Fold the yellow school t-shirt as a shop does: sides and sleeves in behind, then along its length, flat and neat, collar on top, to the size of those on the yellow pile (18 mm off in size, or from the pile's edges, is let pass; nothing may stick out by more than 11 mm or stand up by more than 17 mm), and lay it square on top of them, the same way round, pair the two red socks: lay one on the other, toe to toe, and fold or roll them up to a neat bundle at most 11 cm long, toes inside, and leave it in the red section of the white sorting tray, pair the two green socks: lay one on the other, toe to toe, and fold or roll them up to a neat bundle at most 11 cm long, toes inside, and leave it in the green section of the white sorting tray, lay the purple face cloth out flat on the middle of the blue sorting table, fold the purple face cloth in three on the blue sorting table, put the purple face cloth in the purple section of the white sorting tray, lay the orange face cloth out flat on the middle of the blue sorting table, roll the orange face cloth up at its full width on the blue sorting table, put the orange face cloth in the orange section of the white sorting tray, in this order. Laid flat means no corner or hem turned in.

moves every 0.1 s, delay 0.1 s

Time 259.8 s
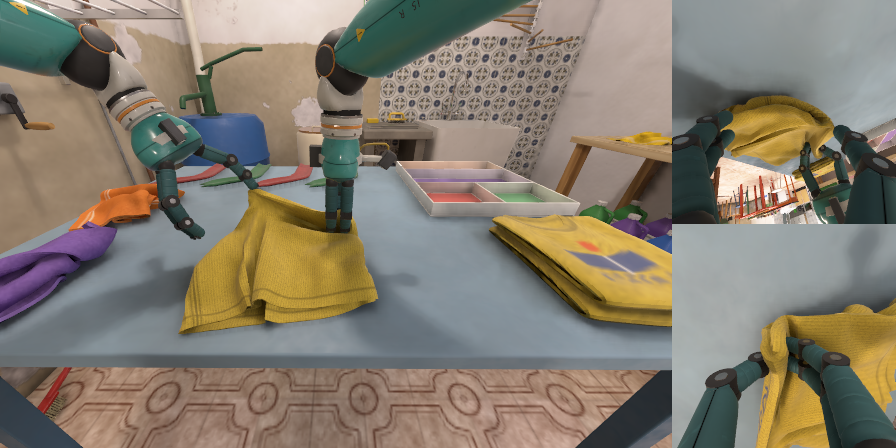C528 R502550342498600501499501400003t500486647i512506648m488506647e549469287 L453540342549587502549470582108t500564646i512439647m488438647e395469274 E500529

L500501502505508505500t500494500i500505500m500504500
L501502502505509506500t500494500i500505500m500504500
L501502502505509506500i500505500m500504500
L502502502505509505500t500494500i500505500m500505500
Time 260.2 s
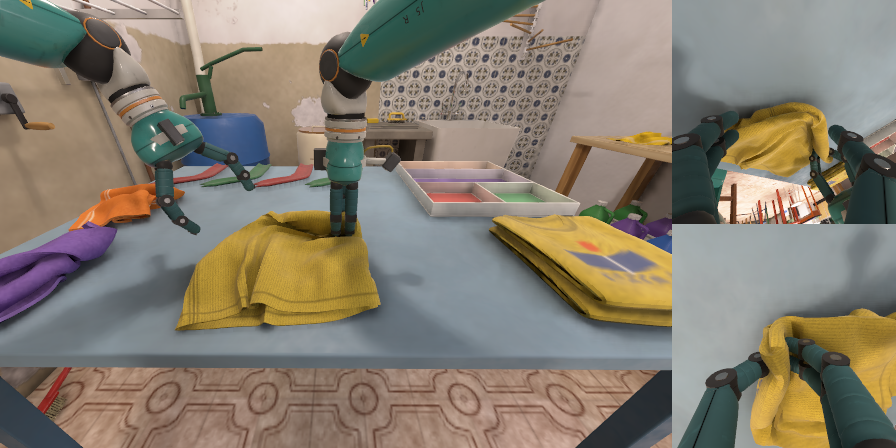C528 R503550342499600501499501400003t500486647i512506648m488506647e549469287 L451540344543590504561468572096t500556646i512444646m488442647e397468275 E500529

L502501502504510505500i500505500m500508500
L501500503504510506500t500494500i500505500m500505500
L501499504504510506500t500496500i500505500m500505500
L501498505504510506500t500494500i500505500m500505500
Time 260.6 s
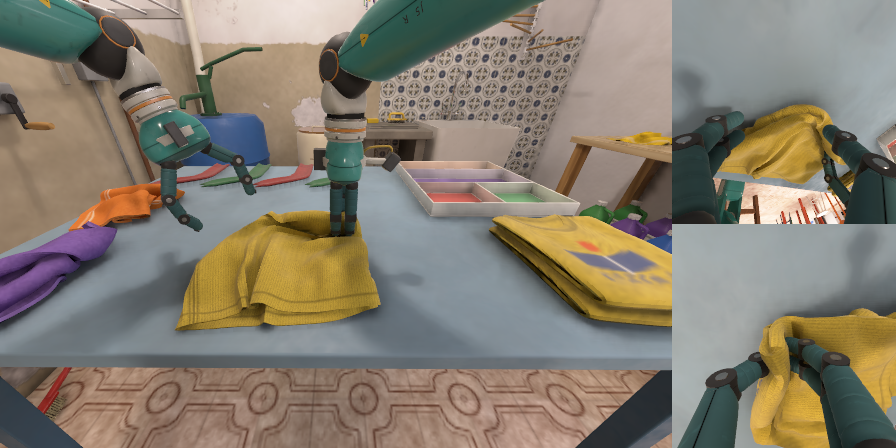C528 R503550342499600501499501400003t500486647i512506648m488506647e549469287 L452540345536593504574469560084t500550646i512450646m488449647e400467277 E500529

L501498506503510506500t500493500i500505500
L501498506503510506500i500505500m500505500
L502498506503511505500i500505500m500505500
L501497505503511506500t500495500i500505500m500505500
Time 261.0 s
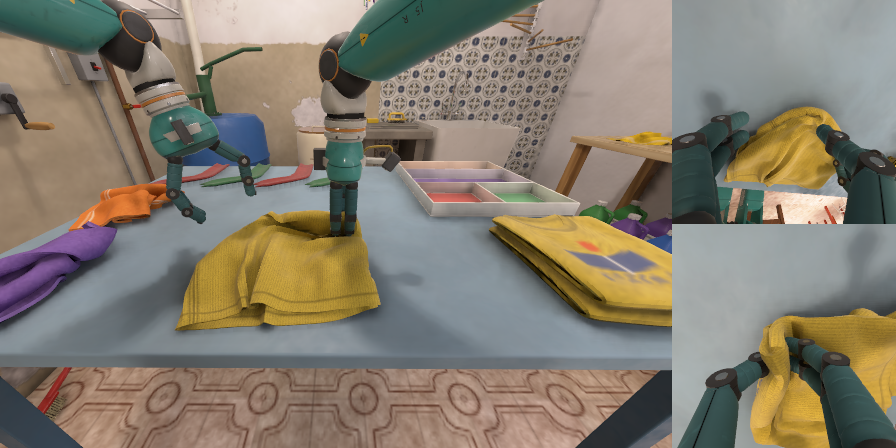C528 R503550342499600501499501400003t500486647i512506648m488506647e549469287 L452540347528596504584473547072t500544646i512456646m488454647e404466280 E500529

L501497505502510506500t500497500i500505500m500505500
L501498505502510506500t500496500i500505500m500505500
L502498505502511505500t500496500i500505500m500505500
L502497504502511505500t500495500i500505500m500505500
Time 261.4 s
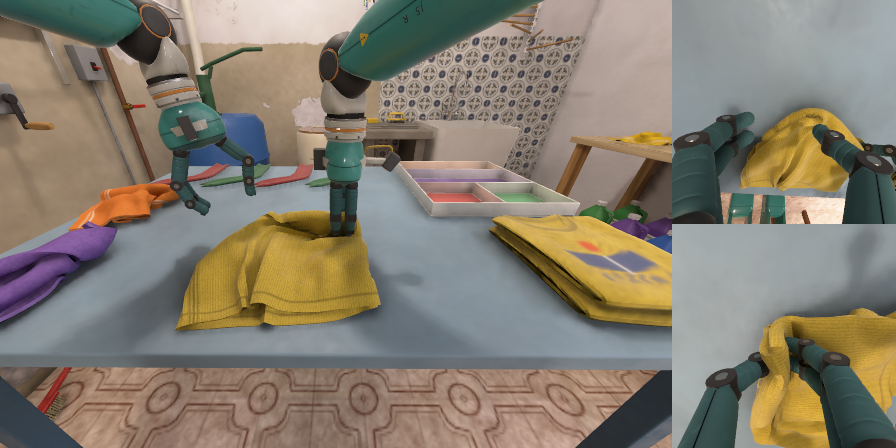C528 R503550342499600501499501400003t500486647i512506648m488506647e549469287 L452539349521598503593479531062t500540646i512461646m488460647e409465282 E500529

L502497504502511506500t500495500i500505500m500505500
L502498503502511506500m500505500
L501499503501511506500t500496499i500503500
L501499503501511506500t500499500i500501500
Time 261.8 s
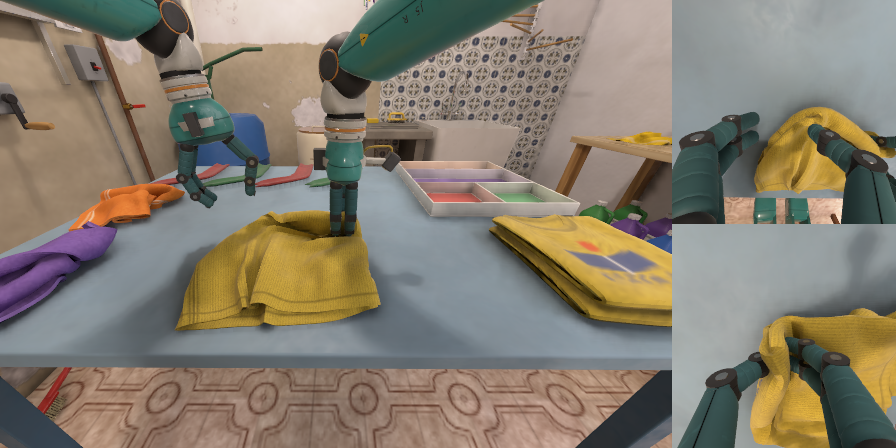C528 R503550342499600501499501400003t500486647i512506648m488506647e549469287 L453538351513599503598486515052t500534646i512466646m488465647e414464283 E500529

L501499503501510505500
L501499503501510505500t500501500
L500498503500511506500
L500498503500511506500
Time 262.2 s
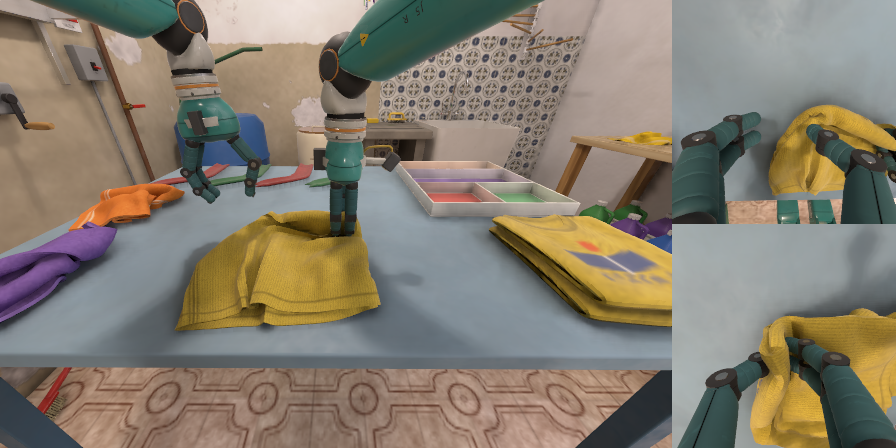C528 R503550342499600501499501400003t500486647i512506648m488506647e549469287 L453537352506600503600494499050t500534646i512467646m488467647e418464285 E500529

L500498503500510505500
L500499502500506503500
hold
hold
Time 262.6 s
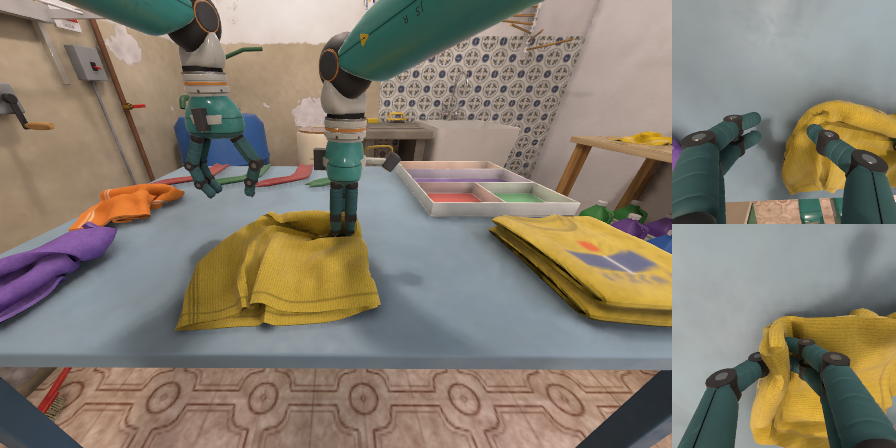C528 R503550342499600501499501400003t500486647i512506648m488506647e549469287 L453537353500600502599500488050t500534645i512467646m488467647e421464286 E500529

hold
R500501503501500499500t500516493i500488494m500490495
R500501505t500511495i500495496m500496497
R500501507502500499500t500497498i500509498m500510499
R500500508504500499500t500502499i500505499m500504500
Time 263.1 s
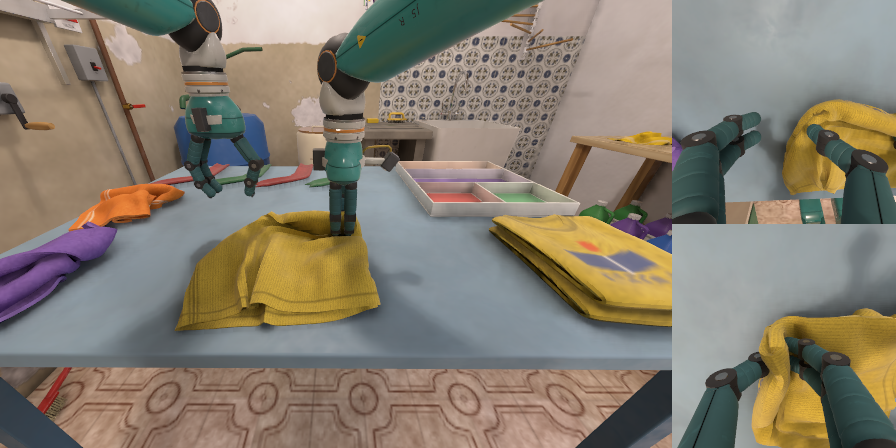C528 R503551343500600502499502400004t500486646i512507647m488508647e547470286 L453537353500600502599500488050t500534645i512467646m488467647e421464286 E500529

R500499508505500500500t500492500i500513500m500512500
R500498509505500500500t500495500i500509500m500507500
R501498509505500500500t500487500i500514500m500512500
R500497509506500500500t500489500i500511500m500511500
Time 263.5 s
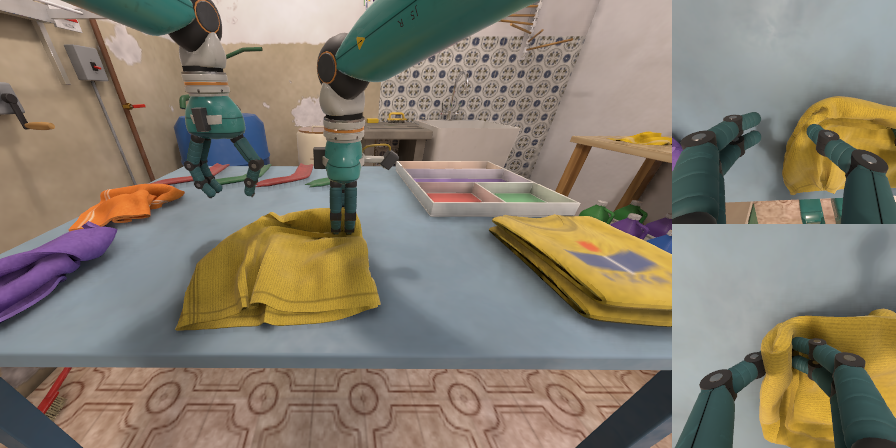C528 R503550347500600509499509400021t500480646i512519647m488518646e547469287 L453536353500600502599500488050t500534645i512467646m488467647e421464286 E500529

R500496508505500500500t500492500
R500494507504500500500i500503500
R500489505
R500483502
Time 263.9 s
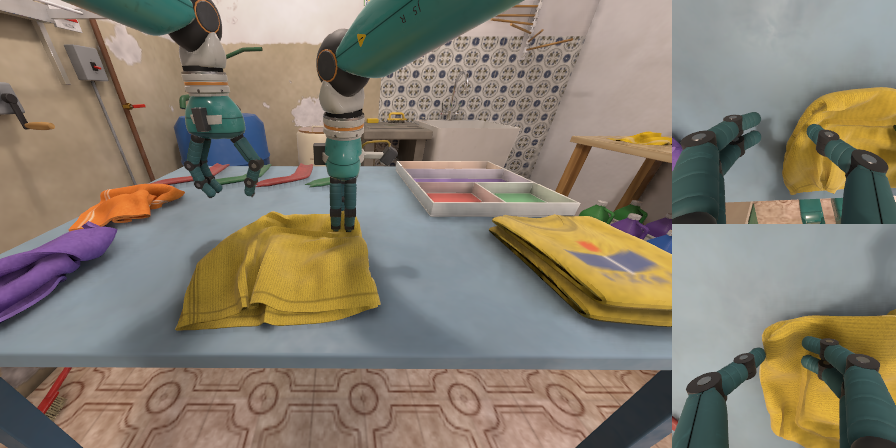C528 R503548350500599515499515401040t500471646i512528647m488528647e548467287 L453537353500600502599500488050t500534645i512467646m488467647e421464286 E500529

R500478500
R500478499
R500485500
hold
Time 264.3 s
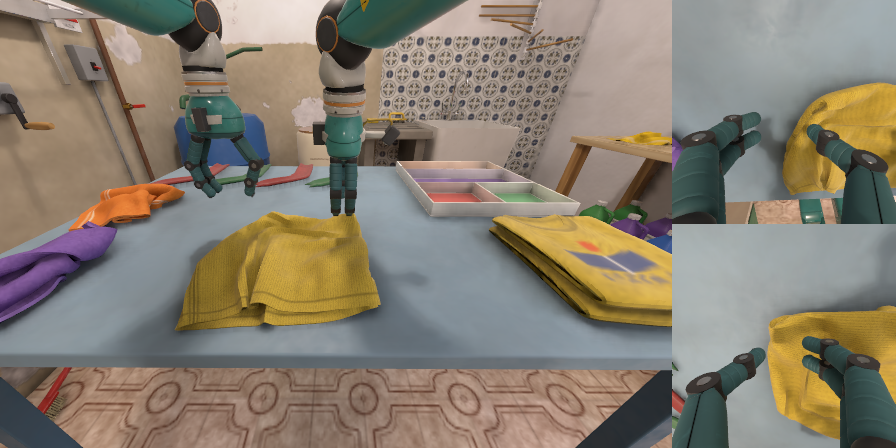C528 R503539351500599516499516401040t500471646i512528647m488528647e550461287 L453536353500600502599500488050t500534645i512467646m488467647e421464286 E500529

R500500500
hold
hold
B496505500
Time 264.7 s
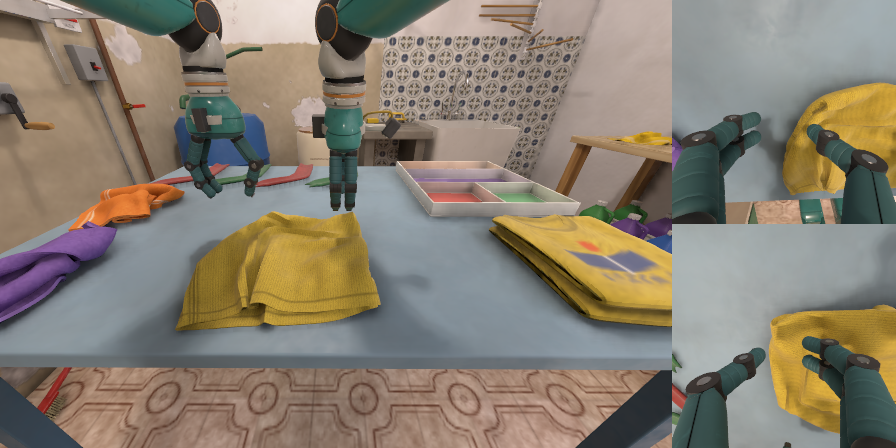C528 R503539351500599515499515401040t500471646i512528647m488528647e550461287 L453537353500600502599500488050t500534645i512467646m488467647e421464286 E500529

B489513499
B483521498
B478527498
B476529498
